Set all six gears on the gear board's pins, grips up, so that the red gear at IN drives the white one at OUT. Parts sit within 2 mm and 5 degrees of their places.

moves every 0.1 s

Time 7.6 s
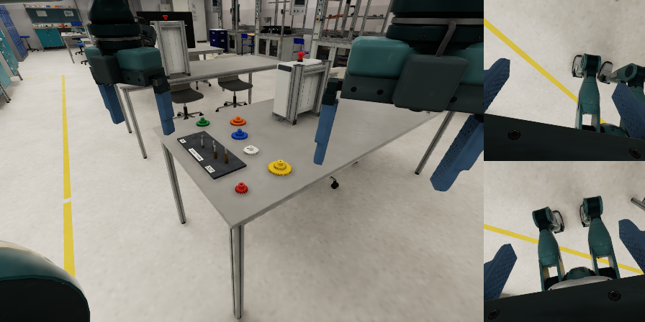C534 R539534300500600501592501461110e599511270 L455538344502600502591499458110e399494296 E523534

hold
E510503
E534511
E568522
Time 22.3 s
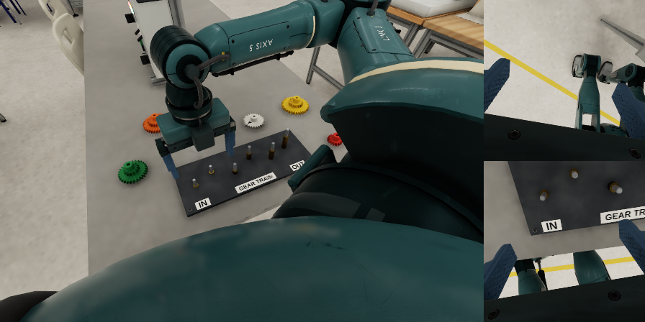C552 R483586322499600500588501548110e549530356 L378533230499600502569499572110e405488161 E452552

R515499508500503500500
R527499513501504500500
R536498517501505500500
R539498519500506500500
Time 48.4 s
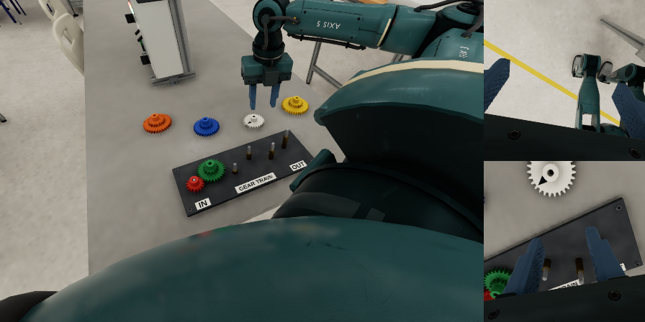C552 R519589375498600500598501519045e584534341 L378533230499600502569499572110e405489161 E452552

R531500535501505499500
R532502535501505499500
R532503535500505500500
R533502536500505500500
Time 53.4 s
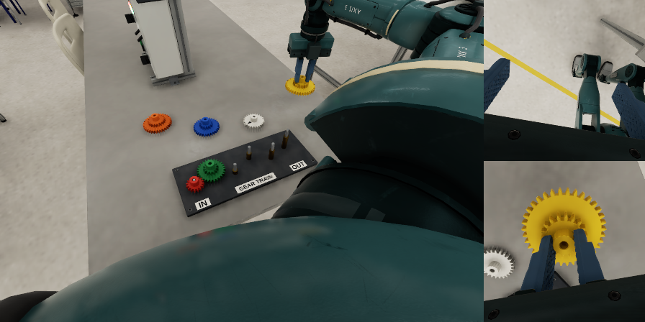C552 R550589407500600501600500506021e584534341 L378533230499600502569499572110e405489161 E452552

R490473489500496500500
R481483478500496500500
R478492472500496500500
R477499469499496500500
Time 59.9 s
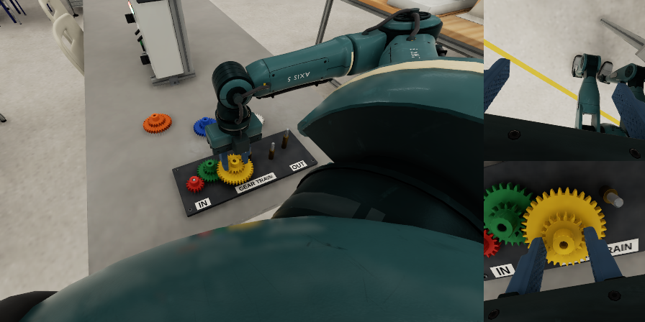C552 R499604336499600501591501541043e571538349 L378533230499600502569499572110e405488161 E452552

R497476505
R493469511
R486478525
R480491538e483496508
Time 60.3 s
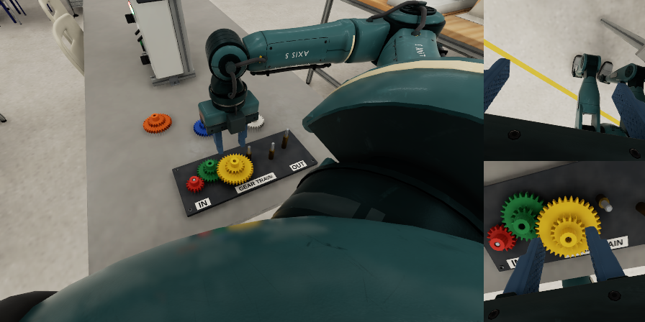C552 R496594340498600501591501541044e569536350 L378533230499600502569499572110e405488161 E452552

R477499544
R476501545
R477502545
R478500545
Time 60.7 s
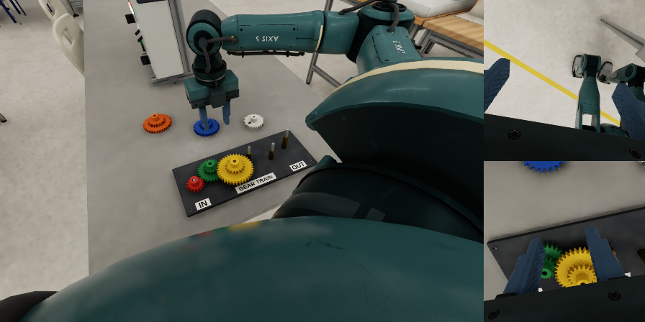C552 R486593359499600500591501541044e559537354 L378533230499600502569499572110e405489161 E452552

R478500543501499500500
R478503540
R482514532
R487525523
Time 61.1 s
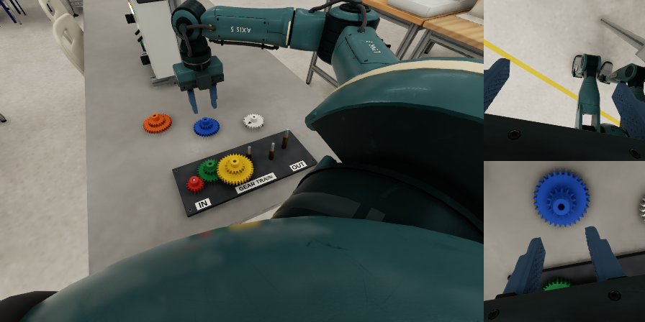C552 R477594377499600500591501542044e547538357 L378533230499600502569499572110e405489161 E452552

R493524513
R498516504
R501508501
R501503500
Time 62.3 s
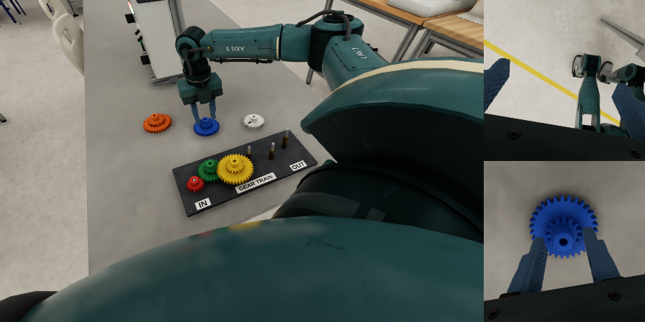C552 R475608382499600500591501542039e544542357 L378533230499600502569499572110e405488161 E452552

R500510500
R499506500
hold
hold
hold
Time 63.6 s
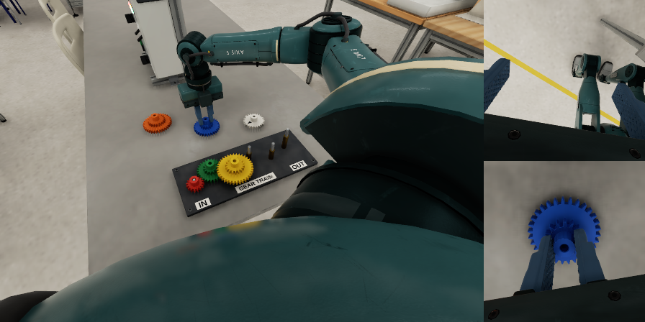C552 R475610382499600501591501542022e544542357 L378533230499600502569499572110e405488161 E452552

R500500500500500500495
hold
hold
R500500500500500500495
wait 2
R500497500
R500493500
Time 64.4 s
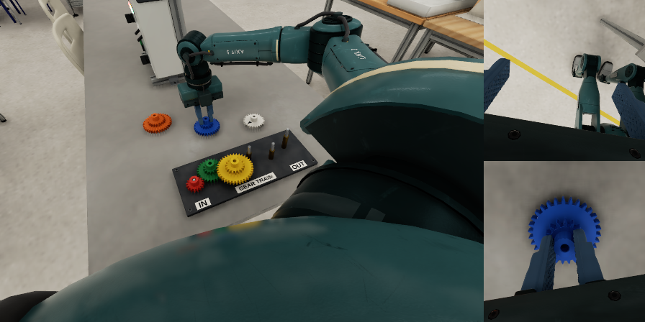C552 R475609382499600500591501542021e544542357 L378533230499600502569499572110e405488161 E452552

R500485501
R500479501500499500500
R499472501
R499467501
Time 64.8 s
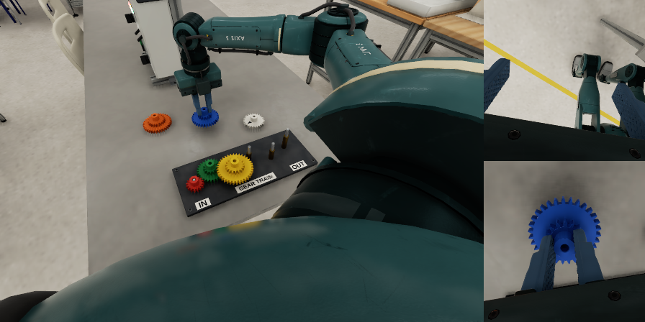C552 R475599382499600501590501543021e544539357 L378533230499600502569499572110e405488161 E452552

R500463500500499500500
R502463498
R510471491500499500500
R518480482499498500500
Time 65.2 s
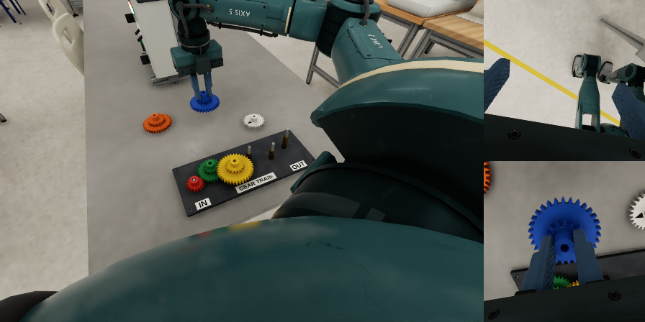C552 R477586381499600501590501544021e547535357 L378533230499600502569499572110e405488161 E452552

R523490477
R526497474
R527500473500499499500
R527500473
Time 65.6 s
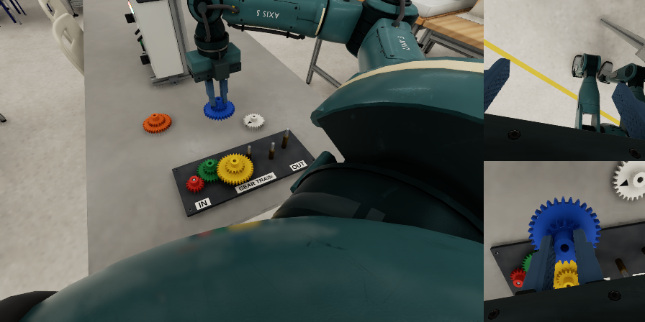C552 R489583368499600501589500546021e560534354 L378533230499600502569499572110e405488161 E452552

R527499473499499500500
R527497474499499500500
R526497473499499500500
R525500473
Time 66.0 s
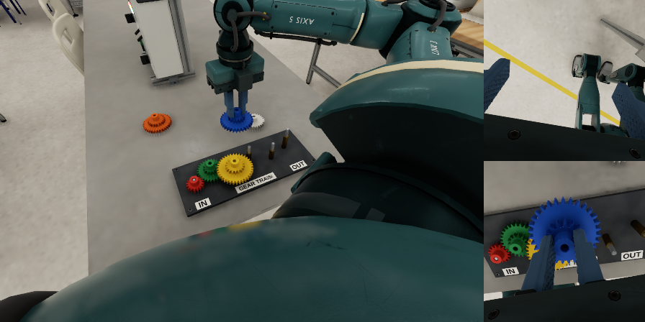C552 R501583356499600500588501548021e573534348 L378533230499600502569499572110e405488161 E452552

R523508476500499499500
R520516481500498499500
R512520488
R504520495
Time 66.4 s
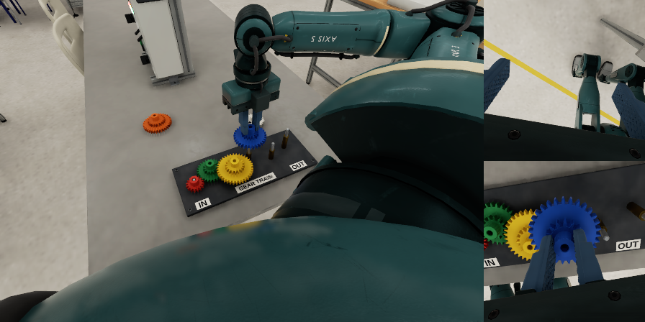C552 R508590349499600500587500549021e581534343 L378533230499600502569499572110e405488161 E452552

R500516498
R499509499
R499503500
hold
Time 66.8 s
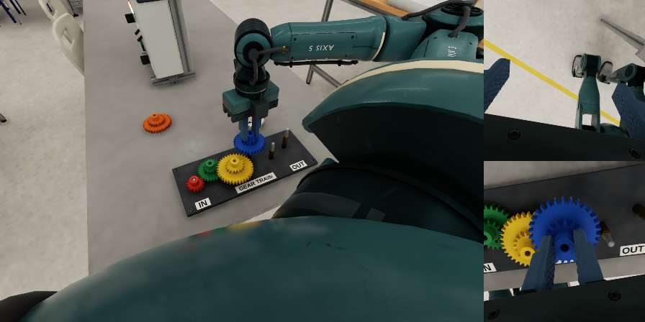C552 R508593349499600500587500549021e581535343 L378533230499600502569499572110e405488161 E452552

hold
R500500500
hold
R500501499
R500502499
R500504499
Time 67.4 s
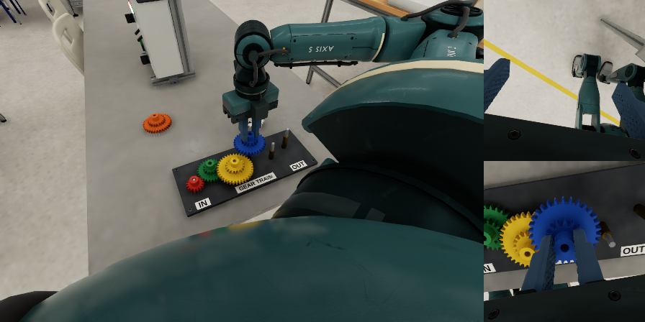C552 R508594348499600500587500549021e581535343 L378533230499600502569499572110e405488161 E452552

R500506499
R499506499
R499506500
R499505500
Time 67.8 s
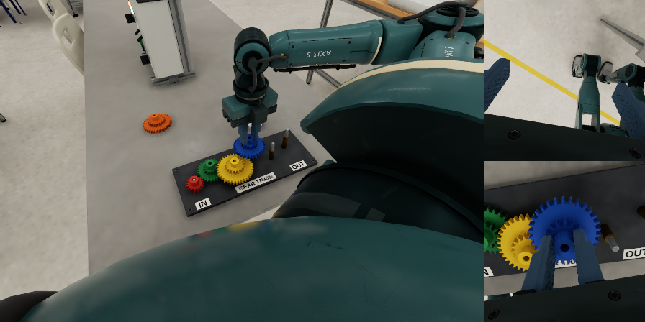C552 R507597348500600500587500549021e581535343 L378533230499600502569499572110e405488161 E452552

R500504500
hold
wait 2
R500500500
R500501500
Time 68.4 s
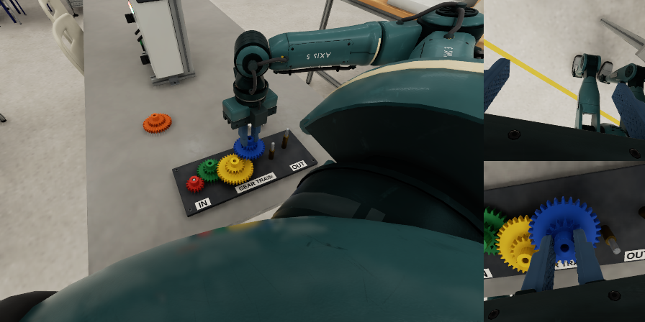C552 R507598348499600500587500549021e581535343 L378533230499600502569499572110e405488161 E452552

R500503500
R500505500
R500506500
R500505500
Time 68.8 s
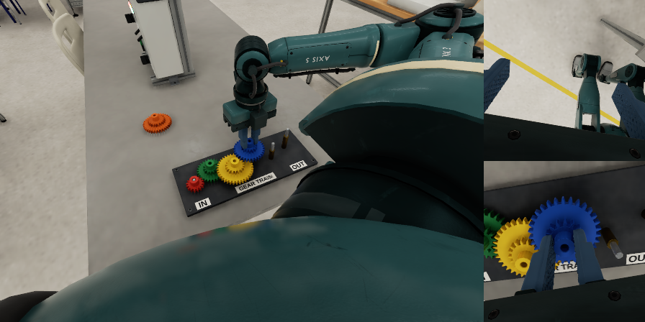C552 R507600348499600500587500549021e580536343 L378533230499600502569499572110e405488161 E452552

R501505500
R501505500
R500504500
hold
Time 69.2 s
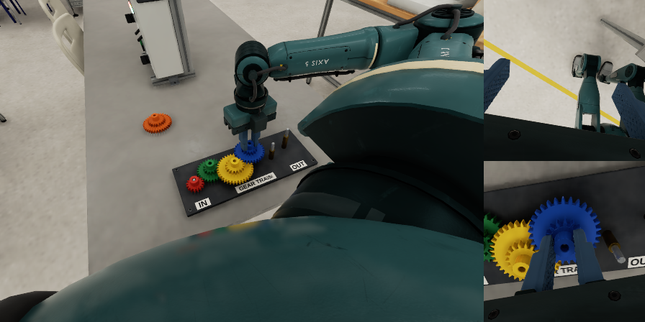C552 R508602348499600500587500549021e580536343 L378533230499600502569499572110e405488161 E452552

hold
R500501500500500500521
hold
hold
hold
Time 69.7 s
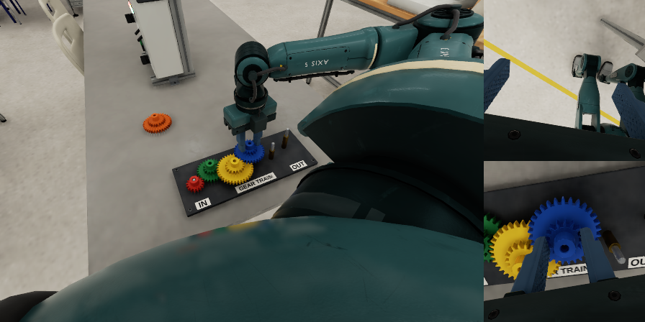C552 R508602348499600500587500549038e580536343 L378533230499600502569499572110e405488161 E452552

hold
hold
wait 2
R500495500
R500490500500500500503
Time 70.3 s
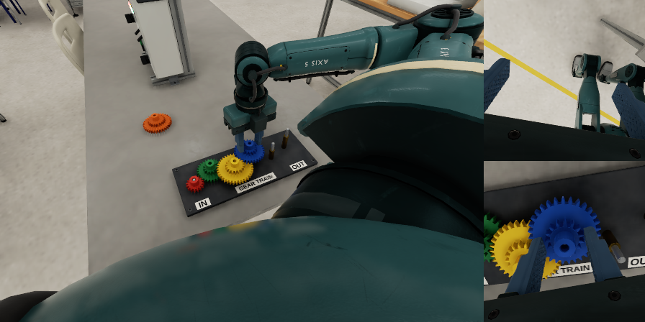C552 R508602348499600500587500549042e580536343 L378533230499600502569499572110e405488161 E452552

R500482501
R497476503
R484476508
R471481514e473498518
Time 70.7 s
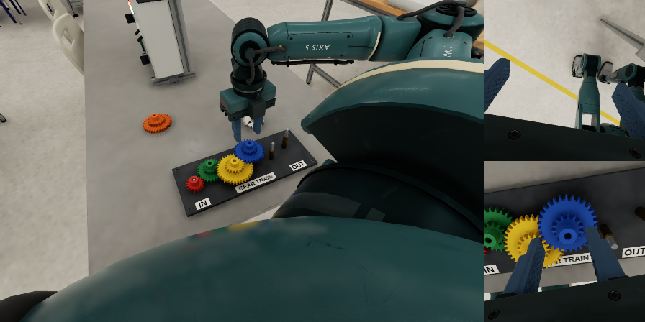C552 R505592350499600500587501549045e578535345 L378533230499600502569499572110e405488161 E452552

R462489520e463498521
R458497523e459500520
R457501524e458501517
R458500525
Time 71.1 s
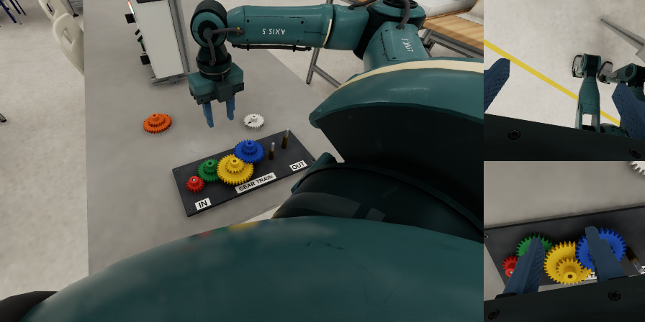C552 R487589360500600500587500549045e560535354 L378533230499600502569499572110e405489161 E452552

R458500523
R458501522
R457501522501501501500
R455501521
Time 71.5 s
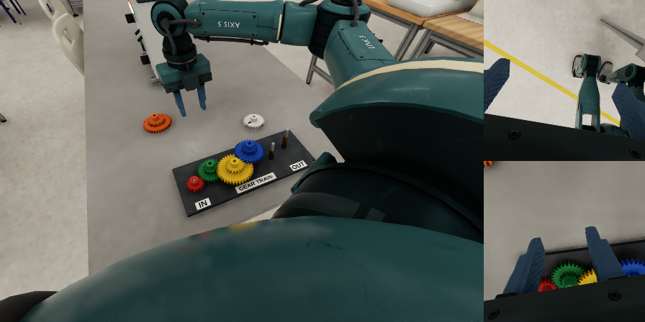C552 R469589370500600500588501548045e541536357 L378533230499600502569499572110e405488161 E452552

R455499521
R455498520
R456498520
R458500520
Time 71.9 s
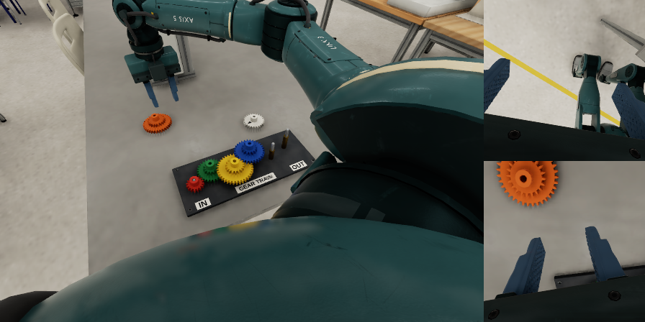C552 R449588379499600500588501548045e519535356 L378533230499600502569499572110e405488161 E452552

R462507520
R467515519
R480523513
R493527507
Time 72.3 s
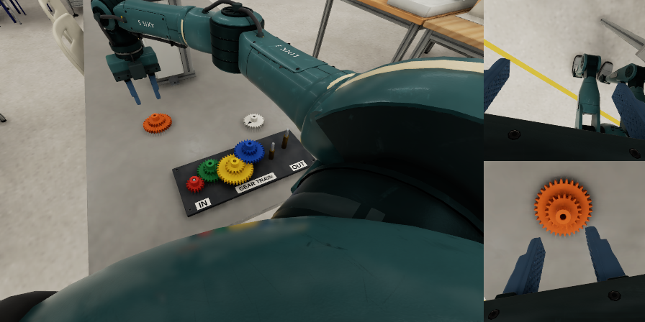C552 R435594386499600500588501548045e499537348 L378533230499600502569499572110e405488161 E452552

R500523504
R500516501
hold
R500502500
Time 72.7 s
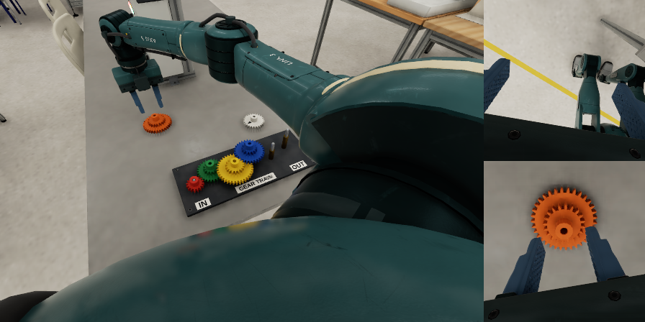C552 R435601387499600500588501548045e497540347 L378533230499600502569499572110e405488161 E452552

hold
hold
R500507500500500500495
R500513499
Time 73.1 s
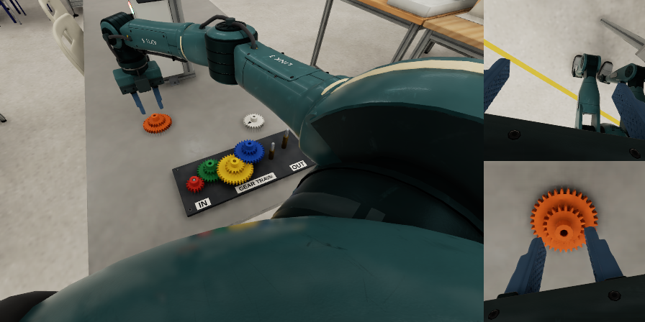C552 R435603387499600500588501548040e497541347 L378533230499600502569499572110e405488161 E452552

R501517499
R501518499
R500517500
R499513501
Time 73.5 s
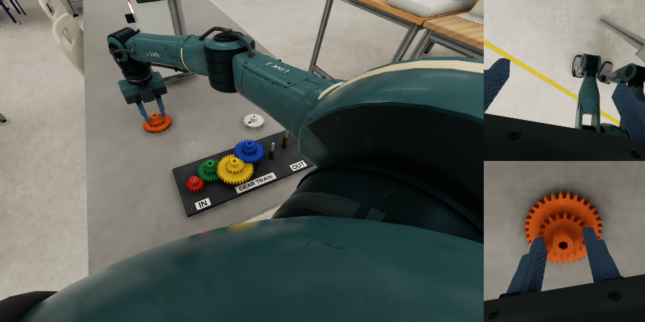C552 R435610387499600500588501548040e497545346 L378533230499600502569499572110e405488161 E452552

R499507500
hold
hold
R500501500499500500495
hold
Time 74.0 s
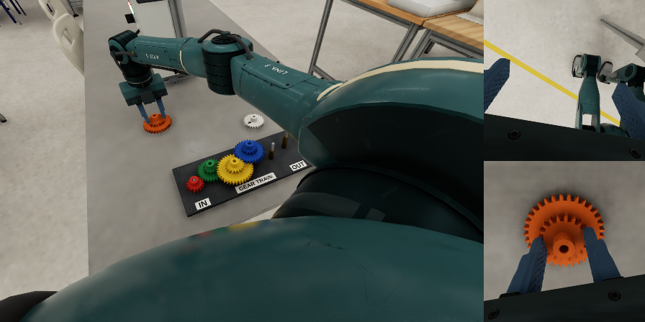C552 R435611387499600500588501548037e496545346 L378533230499600502569499572110e405489161 E452552

R500501499500500500495
hold
R500501500500500500495
hold
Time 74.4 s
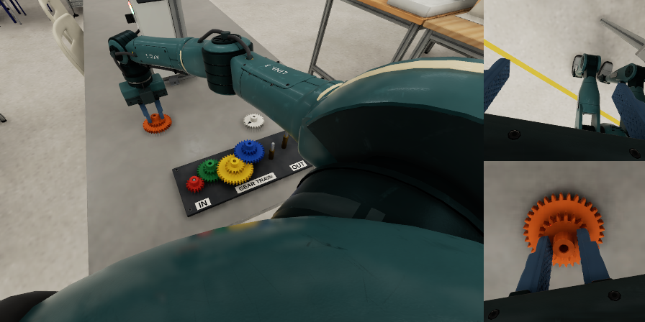C552 R435611387499600500588501548027e496545346 L378533230499600502569499572110e405488161 E452552

R500501500500500500495
hold
R500501500500500500495
hold
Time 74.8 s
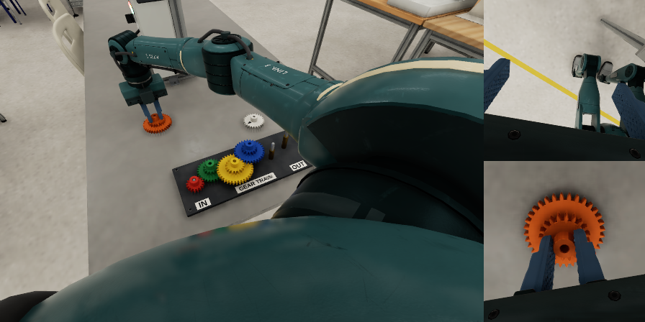C552 R435611387499600500588501548022e496545346 L378533230499600502569499572110e405489161 E452552

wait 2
R500499501
R500497501
R500492500
R500486499
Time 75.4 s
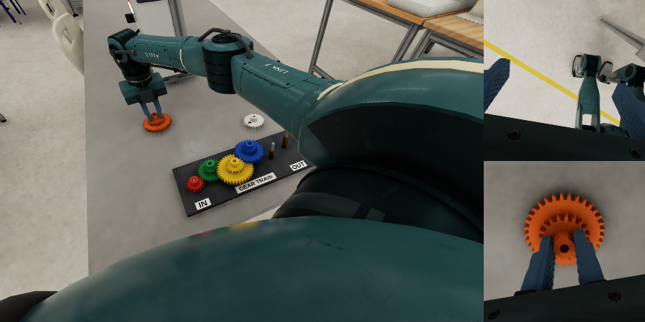C552 R435610387499600500588501548021e496545346 L378533230499600502569499572110e405488161 E452552

R500482499
R499478499
R500474498
R501471498
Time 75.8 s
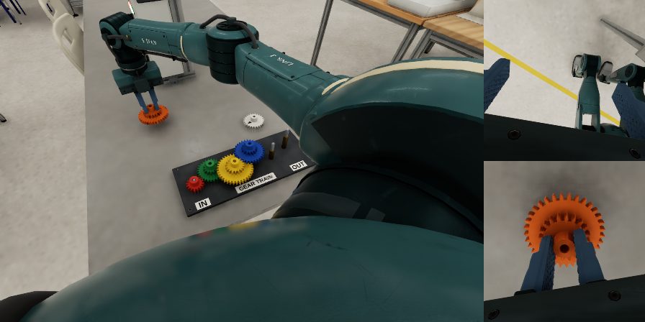C552 R435602386499600501588501548021e498540348 L378533230499600502569499572110e405488161 E452552

R501467500
R502465500499501500500
R508467498
R516473495
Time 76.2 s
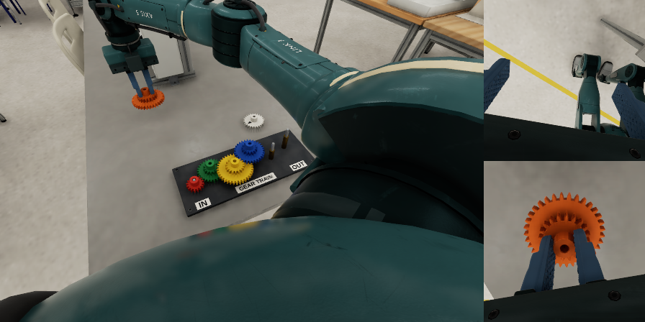C552 R437586386499600500588501547021e501533350 L378533230499600502569499572110e405488161 E452552

R525485490
R532496486
R536499485
R536498485
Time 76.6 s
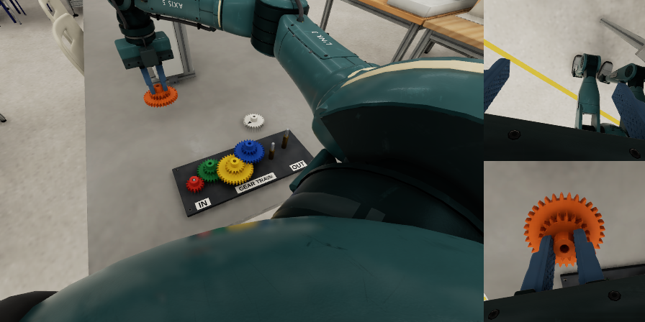C552 R450582380498600501588501547021e520533356 L378533230499600502569499572110e405489161 E452552

R535498485
R534499485e539498503
R534500485
R535500484
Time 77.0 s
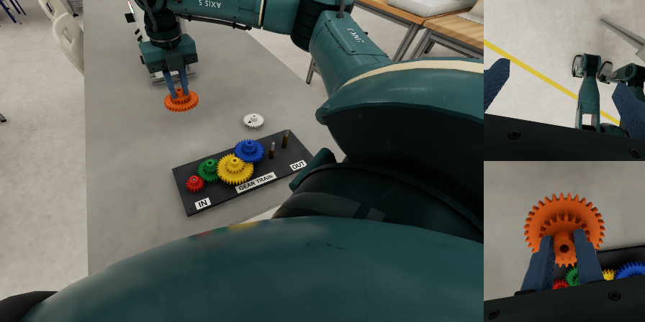C552 R465581373499600500588501547021e537532358 L378533230499600502569499572110e405488161 E452552

R535500483
R534500483
R534500484
R535500485
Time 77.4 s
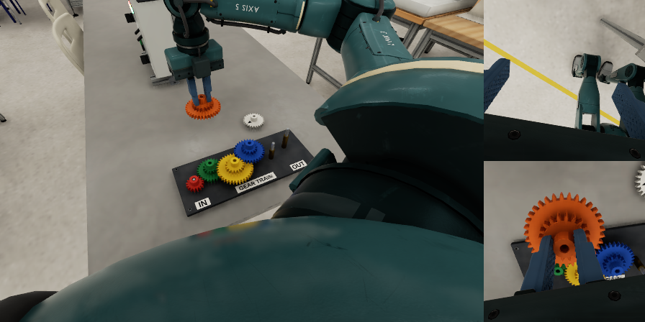C552 R480581366499600500588501547021e553533356 L378533230499600502569499572110e405488161 E452552

R535500485500501500500
R534500485
R534501485
R534501485
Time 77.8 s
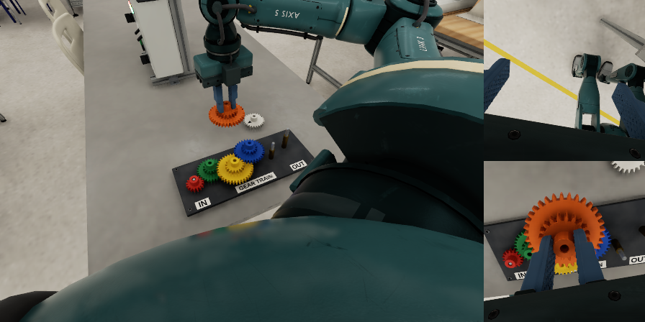C552 R494581360498600501588501547021e569533350 L378533230499600502569499572110e405488161 E452552

R534501486
R535500486
R535500486
R535501486
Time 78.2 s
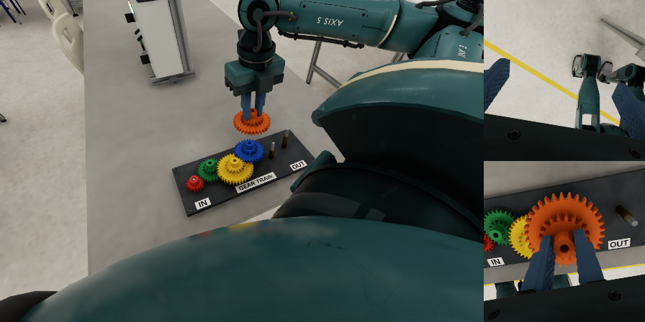C552 R511581353498600501588501547021e584533341 L378533230499600502569499572110e405488161 E452552

R532503486
R526506488
R516512493
R508517497
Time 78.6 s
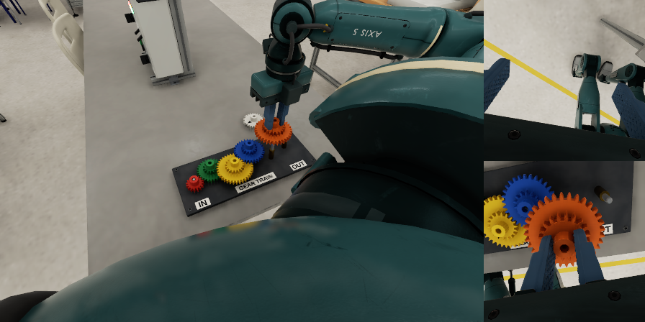C552 R522583348498600501588501547021e594532331 L378533230499600502569499572110e405488161 E452552

R503517499
R501514500
R500509500
R500505500
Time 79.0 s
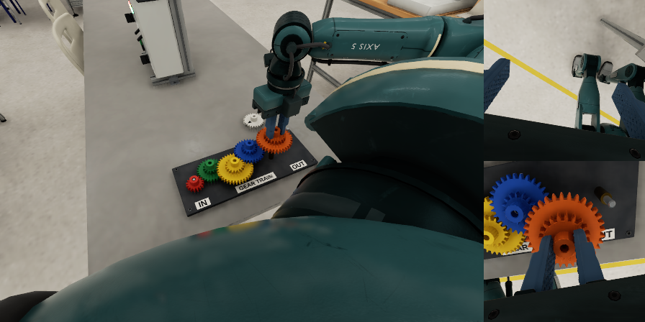C552 R523591347499600500588501547021e595532330 L378533230499600502569499572110e405488161 E452552

hold
hold
hold
R499500501
R499501502
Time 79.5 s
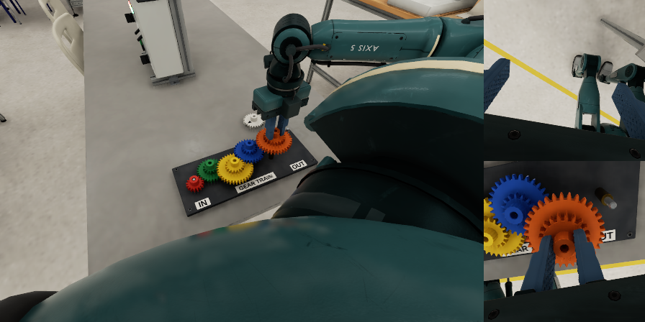C552 R523591347498600500588501547021e595532330 L378533230499600502569499572110e405488161 E452552

R500503502
R501503502
R500503501
R499504501
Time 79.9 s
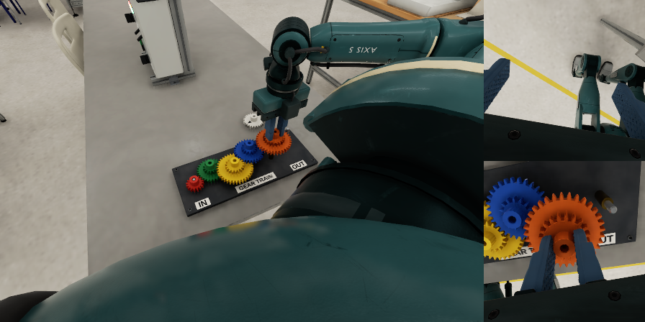C552 R523593348498600500588501547021e595532330 L378533230499600502569499572110e405488161 E452552

R499504501
R499503501
R499503500
hold
R499503501
